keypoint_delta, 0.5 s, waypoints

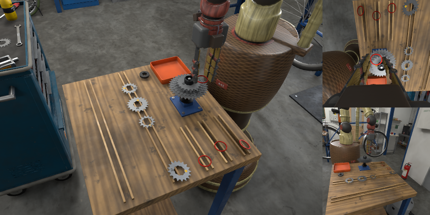R 150 496 644, 1 100 -1, -92 0 -40, 40. Base. Camera 668, 2 71 70, 100 -3 0

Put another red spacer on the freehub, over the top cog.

R465515534494501500504501505 B500500500
